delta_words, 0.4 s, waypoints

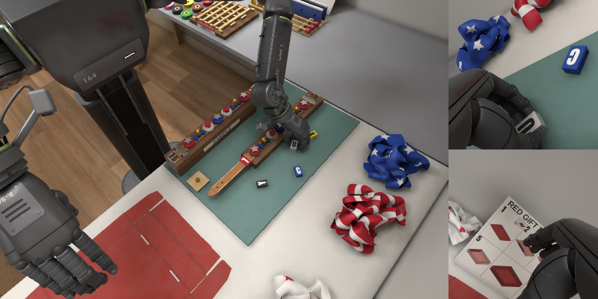R -198 322 91, 0 100 0, 67 0 -74, 81, tips 13 -10 103, 18 89 104, 3 89 105, -11 90 102, -24 88 86. L 153 701 472, 0 100 0, -93 0 36, 14, tips 13 -25 104, 20 -52 106, 6 -52 105, -8 -34 55, -18 -33 50. Base. Camera 723, -8 83 55, 100 9 0

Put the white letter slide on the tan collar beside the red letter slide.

R right 0 L left 19 up 24 near 18 cw 10 close 14t501487497i499506498m499506497r500500496l502500497 B500500500
